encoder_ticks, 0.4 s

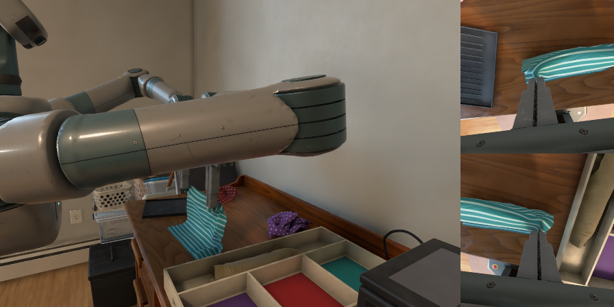R joints 102 33 -90 122 -79 87 -91, 481 -97 159, 0 5 -100, 1 -100 -5, 2. L joints 118 31 -110 122 108 -70 85, 479 98 157, -1 -5 -100, 0 -100 5, 2. Torso joints 581. Base. Camera 159 -708 423, 52 84 -18, 85 -52 2
3204,2425,1022,3437,1155,3039,1009,2,3386,2399,791,3441,3277,1246,3012,2,581,0,0,2048

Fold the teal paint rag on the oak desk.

3151,2410,995,3342,1090,3022,926,0,3330,2381,758,3349,3234,1266,2943,5,581,0,0,2048
